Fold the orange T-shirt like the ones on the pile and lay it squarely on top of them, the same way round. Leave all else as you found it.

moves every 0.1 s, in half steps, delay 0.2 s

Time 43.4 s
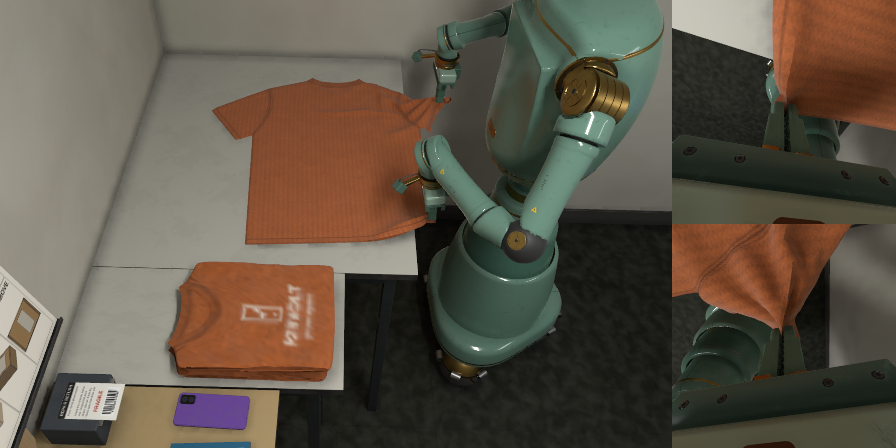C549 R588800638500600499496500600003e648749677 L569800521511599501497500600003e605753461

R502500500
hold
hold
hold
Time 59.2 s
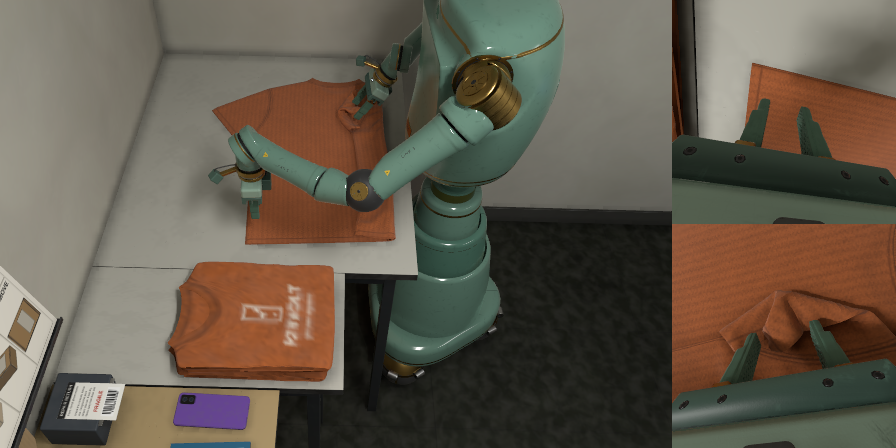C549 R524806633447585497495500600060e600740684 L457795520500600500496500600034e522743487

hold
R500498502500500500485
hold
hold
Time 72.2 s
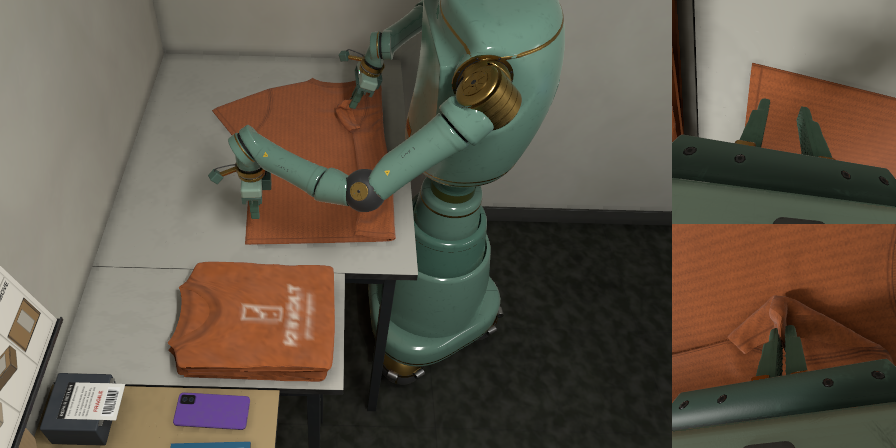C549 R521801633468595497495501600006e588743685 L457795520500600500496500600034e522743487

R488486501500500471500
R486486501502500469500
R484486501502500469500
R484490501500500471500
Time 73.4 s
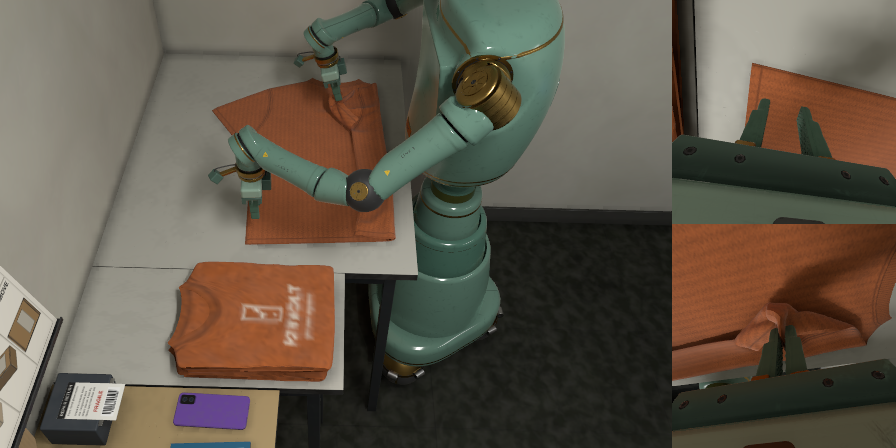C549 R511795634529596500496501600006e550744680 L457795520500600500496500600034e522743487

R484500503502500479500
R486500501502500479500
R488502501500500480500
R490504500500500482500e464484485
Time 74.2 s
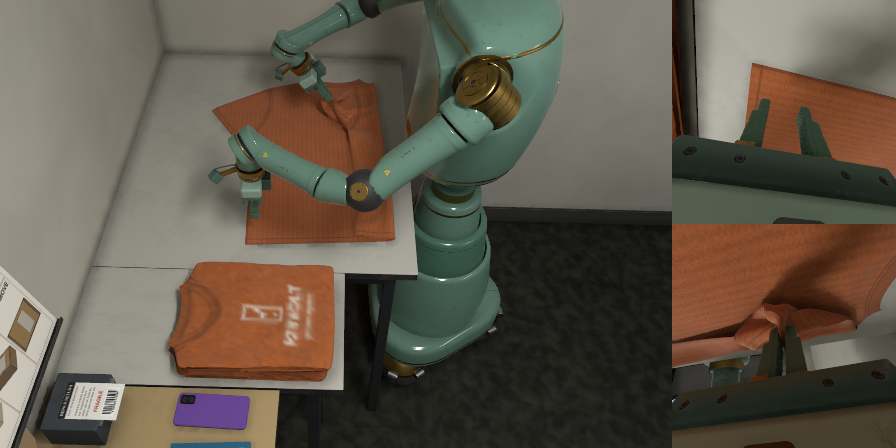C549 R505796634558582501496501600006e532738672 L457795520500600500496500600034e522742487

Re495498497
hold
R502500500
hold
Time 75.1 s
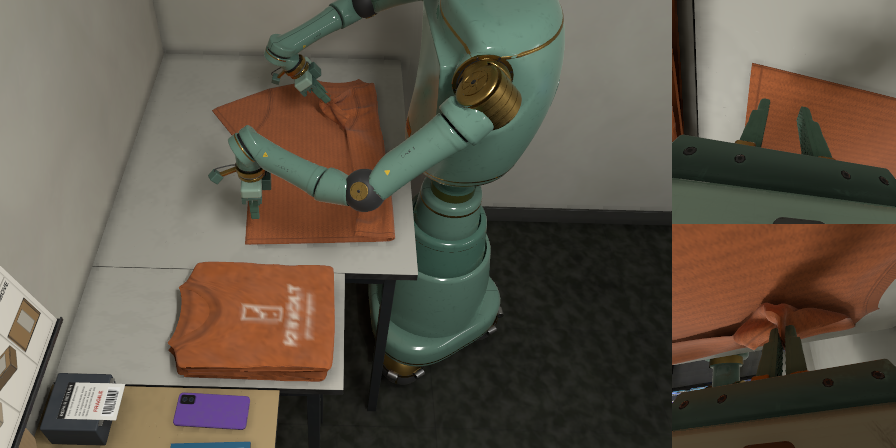C549 R503797634562578502496501600006e529737670 L457795520500600500496500600034e522742487

R506510501501500496500e494496499
R507510503501500496500e492492500
R509510502501500496500
R509512502499500496500
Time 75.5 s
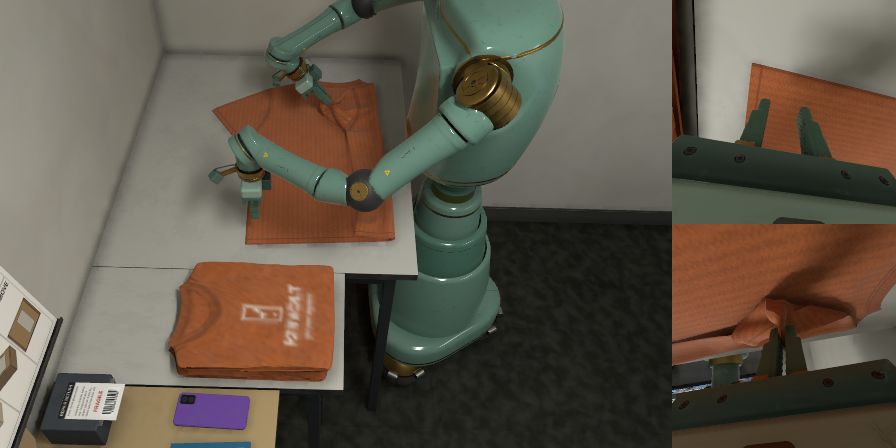C549 R504799634564577502496501600006e528737669 L457795520500600500496500600034e522743487

R509514502499500494500
R509514502
R509512502501500496500
R509512502
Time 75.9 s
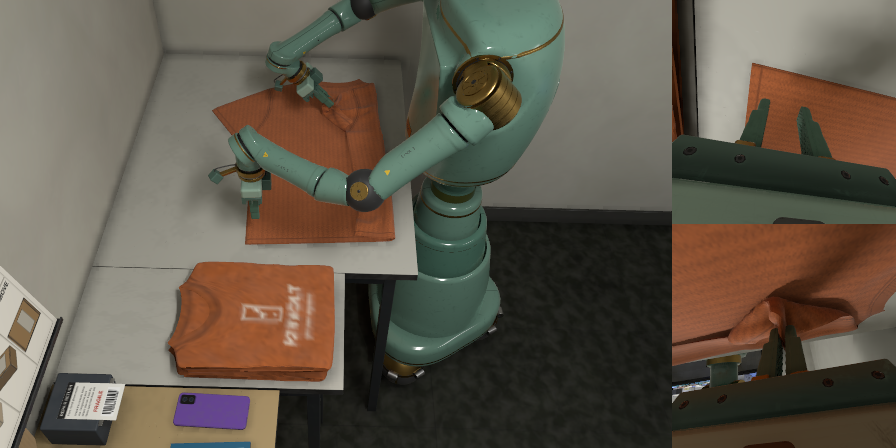C549 R506801635567574502496501600006e528738668 L457795520500600500496500600034e522742487

R506510501
R504508501500500498500
hold
hold
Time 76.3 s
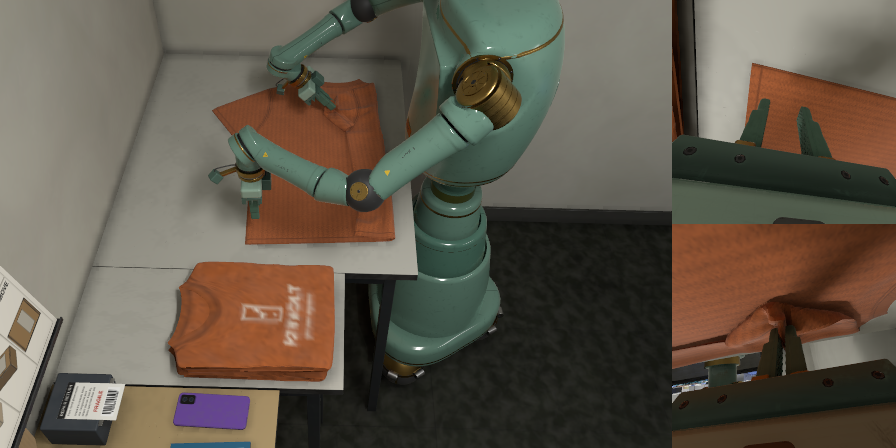C549 R507804635568573502496501600006e529739667 L457795520500600500496500600034e522742487

hold
hold
R490494500502500498500
R480490500
R477490499
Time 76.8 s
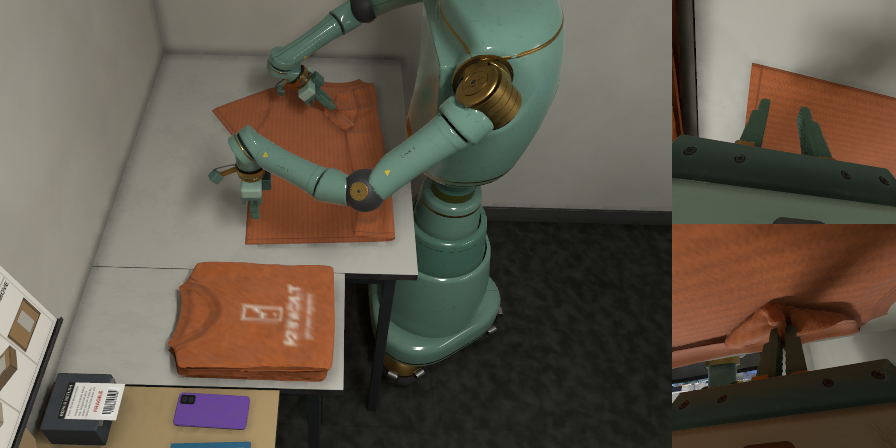C549 R507804635569572502496501600006e529739667 L457795520500600500496500600034e522742487

R479490498
R482492500
R485494499500500500516
R491498498
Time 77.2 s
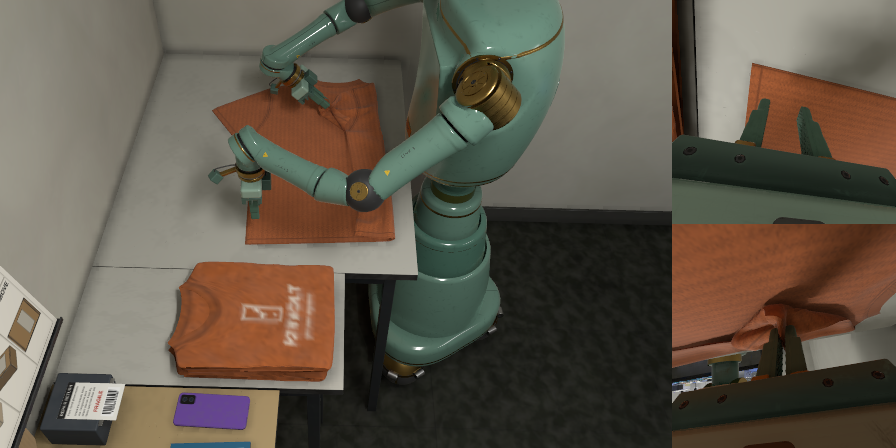C549 R502802635570572503496500600006e525738664 L457795520500600500496500600034e522742487

hold
hold
R500498502500500500522
R498496502
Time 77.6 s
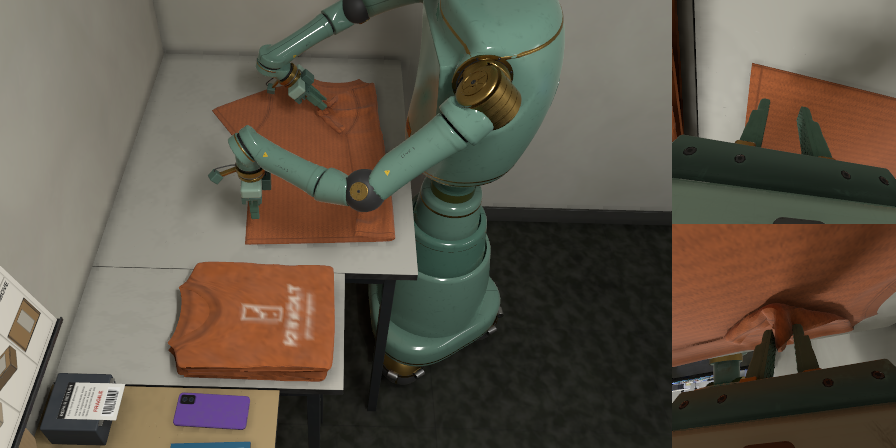C549 R501802635570571503496500600022e523737662 L457795520500600500496500600034e522742487

R494494501
R492486500501500504500
R494478499500500508500
R500470498499500516500
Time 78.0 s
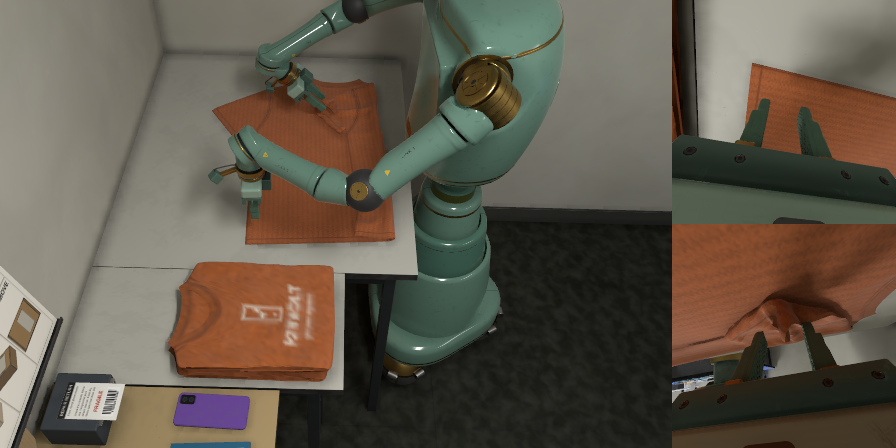C549 R500801635570571503496500600044e523737662 L457795520500600500496500600034e522742487

R505466497499500525500
R513466495498500529500
R522472495498500531500
R526480497498500531500
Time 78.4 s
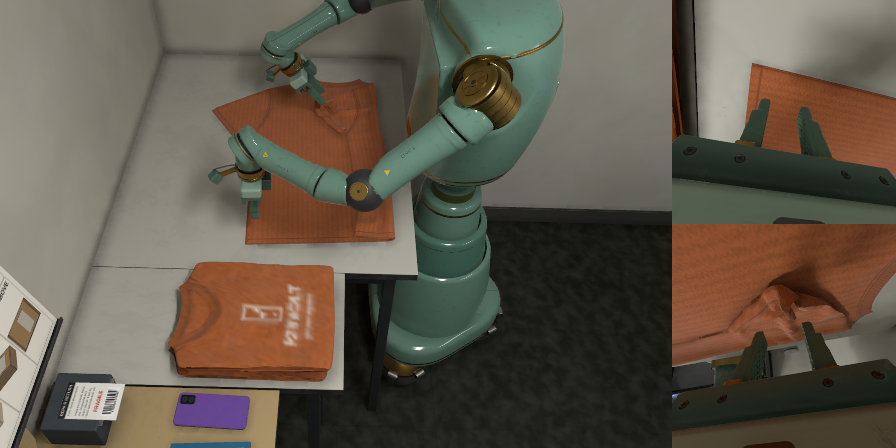C549 R500795635558581502496500600044e526734669 L457795520500600500496500600034e522742487

R528488496498502531500
R530496496498502531500
R530502496498500531500
R526506497498500531500
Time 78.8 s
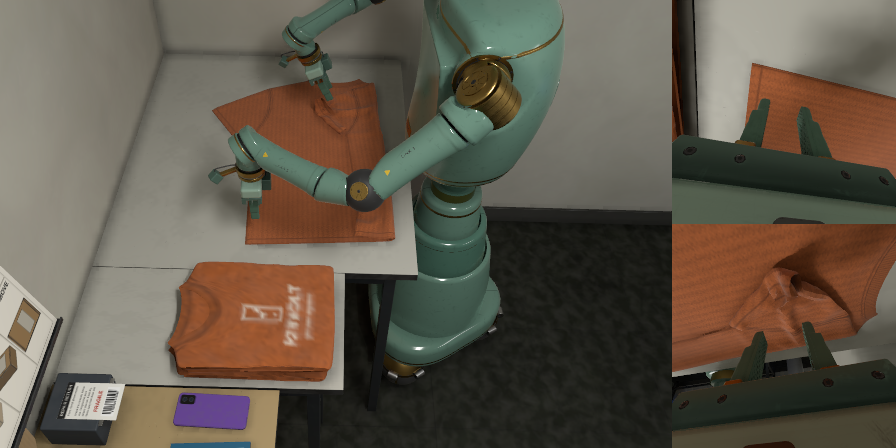C549 R504791634540592501496500600044e536732680 L457795520500600500496500600034e522742487

R520508498498500529500
R512504498500500518500
R504500499
hold
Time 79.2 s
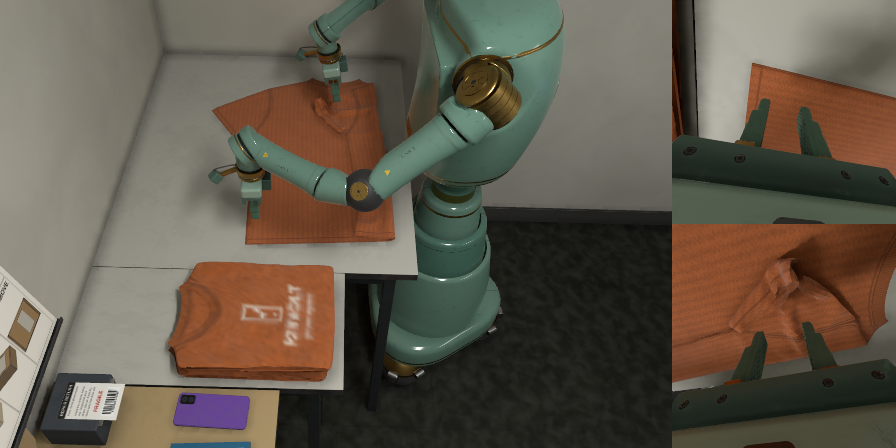C549 R510792633518598500496500600044e547732687 L457795520500600500496500600034e522742487

hold
R508518500499498506490e519512502
R514536499499498513500e533518503
R516544501497500515500e538516504
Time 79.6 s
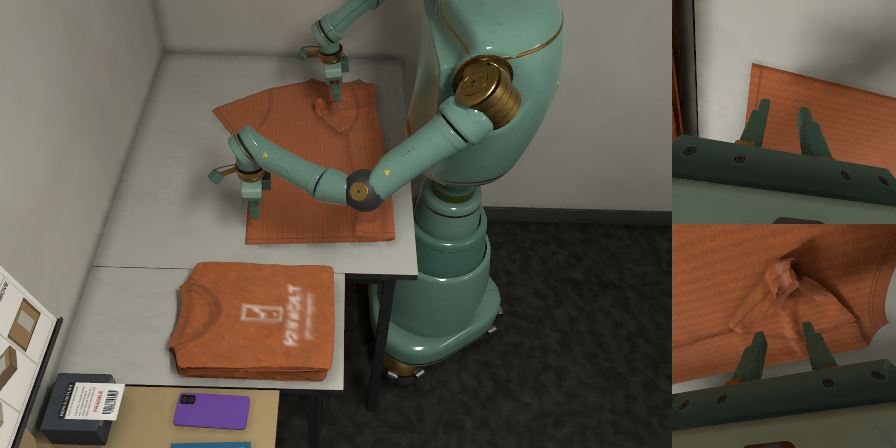C549 R510793633514599500496500600041e548732688 L457795520500600500496500600034e522742487

R515544501499500515500
R506542501501500512500
R498536498500500510500
R485524499499500506500
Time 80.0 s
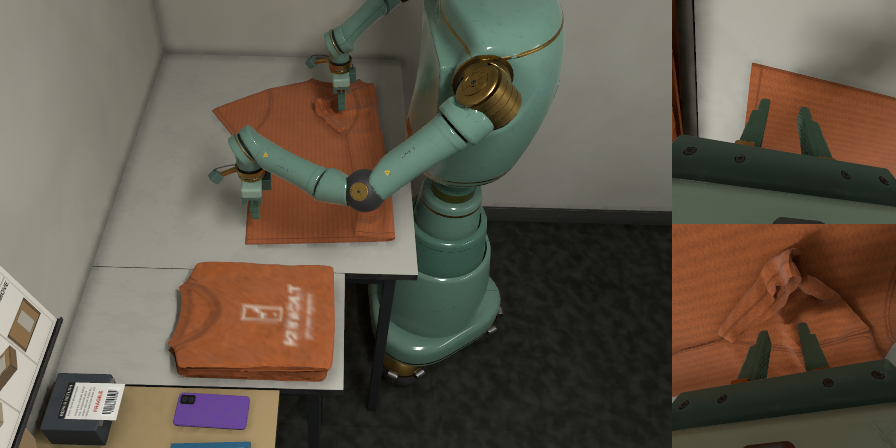C549 R513802633504600499495501600034e555735688 L457795520500600500496500600034e522743487

R477512499
R467506497
R464504495
R462502496
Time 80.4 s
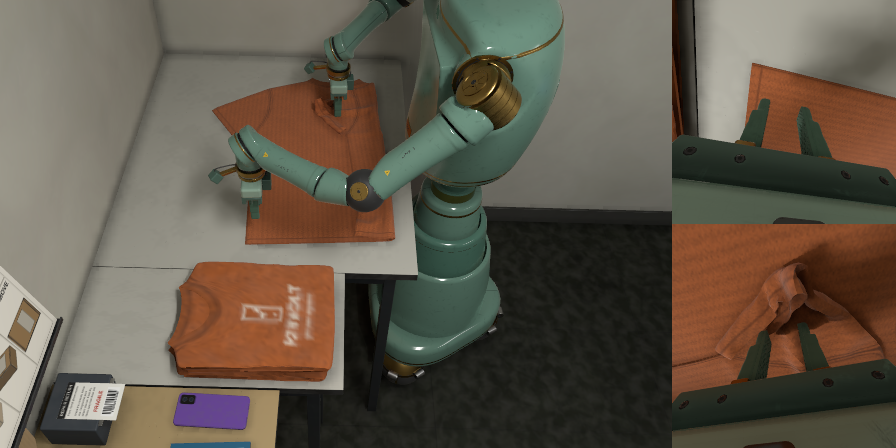C549 R511807633501600499495501600034e556738687 L457795520500600500496500600034e522743487

R464500495
R465498497
R465498499
R465500497
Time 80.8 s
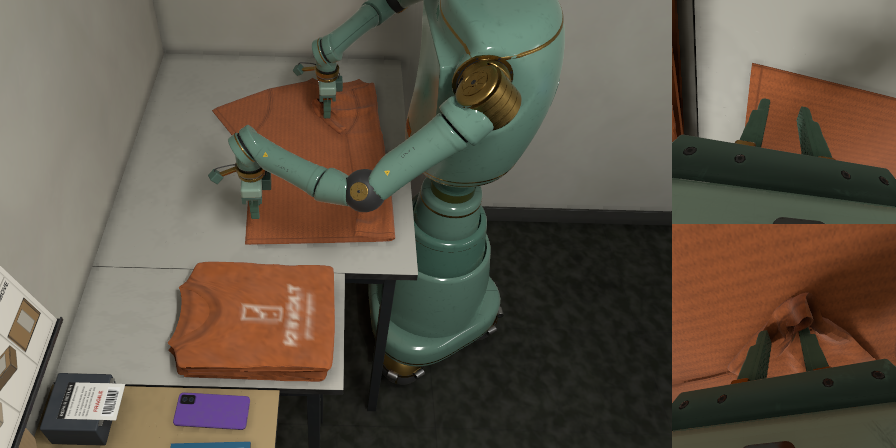C549 R502808632501600499495501600034e552741683 L457795520500600500496500600034e522743487

R465500497
R465502497
R463502498
R465500497
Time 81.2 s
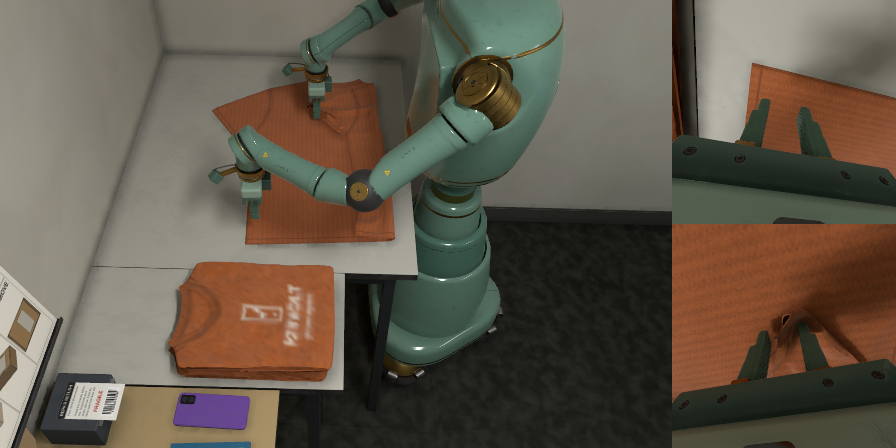C549 R494808632501600499495501600034e547742679 L457795520500600500496500600034e522743487

R465498497
R465498497
R461494498
R461484500
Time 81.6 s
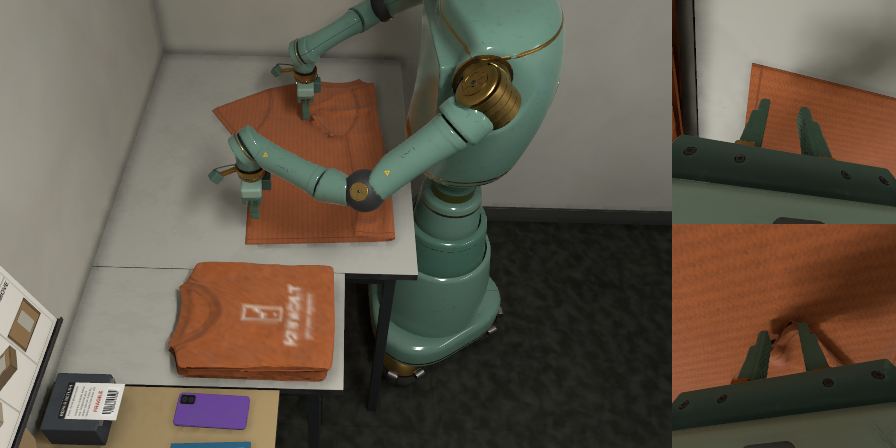C549 R486808631501600499495501600034e542743675 L457795520500600500496500600034e522743487

R457472501
R454460506
R453454512
R454454514
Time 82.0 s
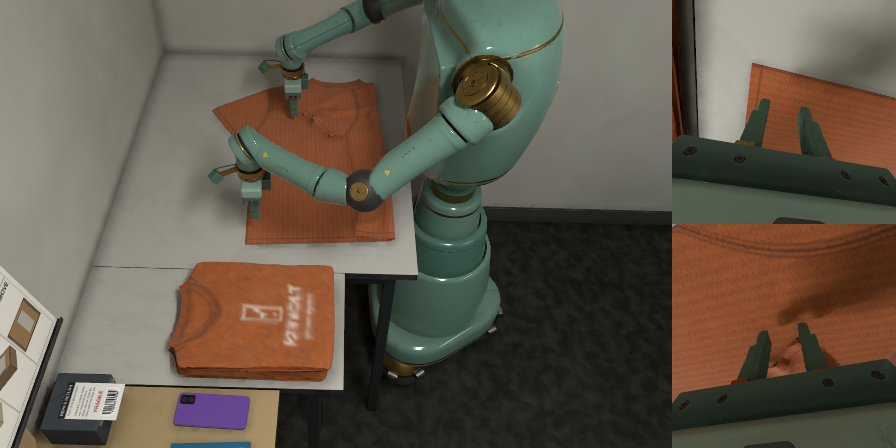C549 R477804631501600499495501600034e536743672 L457795520500600500496500600034e522743487

R460462513
R475476507
hold
hold
